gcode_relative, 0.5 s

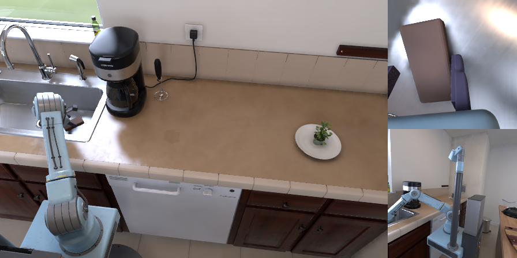R 633 272 778, 33 -36 -87, -70 -71 2, 72. Base. Camera -308 -469 1945, 65 7 -76, 12 -99 1

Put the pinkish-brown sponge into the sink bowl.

G91 G1 X-9.5 Y-0.3 Z95.4
